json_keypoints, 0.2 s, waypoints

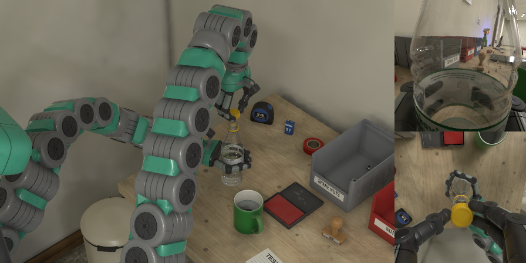R 654 -223 257, 0 0 -100, -91 42 0, 22, tips 0 -20 145, 12 19 146, -12 20 146. L 654 -263 84, 0 -100 -1, -100 0 0, 0, tips 0 9 142, 12 -4 141, -12 -4 141. Camera -618 -692 1362, 69 31 -65, 40 -92 -2
{"right": {"points": [653.9, -222.5, 377.1, 673.0, -231.8, 257.1, 635.1, -214.2, 257.0], "thumb": [0.0, -19.6, 144.5], "index": [11.5, 18.5, 145.7], "middle": [-11.5, 20.2, 145.5]}, "left": {"points": [653.8, -143.4, 85.2, 644.0, -263.4, 84.2, 664.0, -263.3, 84.1], "thumb": [0.0, 8.6, 141.9], "index": [11.5, -3.6, 141.4], "middle": [-11.5, -3.5, 141.3]}}

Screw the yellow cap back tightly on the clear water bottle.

{"right": {"points": [654.6, -222.3, 372.6, 666.7, -228.2, 252.6, 642.5, -217.0, 252.6], "thumb": [0.0, -4.1, 138.4], "index": [11.5, 7.4, 141.6], "middle": [-11.5, 6.1, 140.5]}, "left": {"points": [653.7, -143.3, 80.7, 643.9, -263.3, 80.4, 663.9, -263.3, 80.4], "thumb": [0.0, -10.5, 131.8], "index": [11.5, 5.3, 137.9], "middle": [-11.5, 5.5, 137.7]}}
